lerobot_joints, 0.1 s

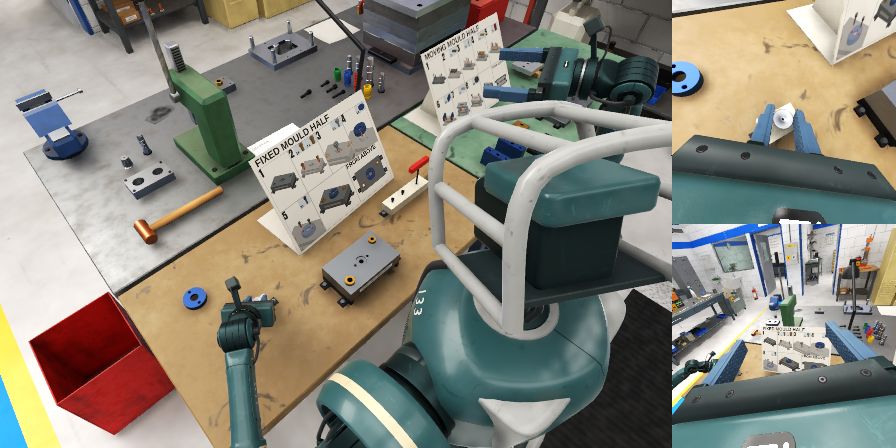R joints 15 64 65 135 -80 89 14, 303 -358 533, 93 34 -16, 36 -93 8, 110. L joints 12 34 -24 110 -135 58 -9, 497 152 61, 56 -48 -68, -64 -77 1, 27. Torso joints 466. Base. Camera -10 322 948, 48 -41 -77, -68 -73 -3
{"right_j1.pos": 15.1, "right_j2.pos": 64.3, "right_j3.pos": 65.4, "right_j4.pos": 134.6, "right_j5.pos": -80.3, "right_j6.pos": 88.6, "right_j7.pos": 13.5, "right_grip.pos": 100, "left_j1.pos": 12.5, "left_j2.pos": 33.9, "left_j3.pos": -23.8, "left_j4.pos": 110.4, "left_j5.pos": -135.4, "left_j6.pos": 58.3, "left_j7.pos": -8.8, "left_grip.pos": 24, "t1.pos": 465.5, "forward.pos": 0.0, "left.pos": 0.0, "turn_left.pos": 0.0}

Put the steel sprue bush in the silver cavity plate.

{"right_j1.pos": 15.1, "right_j2.pos": 64.3, "right_j3.pos": 65.4, "right_j4.pos": 134.6, "right_j5.pos": -80.3, "right_j6.pos": 88.6, "right_j7.pos": 13.5, "right_grip.pos": 100, "left_j1.pos": 14.8, "left_j2.pos": 34.9, "left_j3.pos": -22.9, "left_j4.pos": 113.5, "left_j5.pos": -134.2, "left_j6.pos": 62.4, "left_j7.pos": -6.4, "left_grip.pos": 16, "t1.pos": 465.6, "forward.pos": -0.1, "left.pos": 0.2, "turn_left.pos": 0.0}
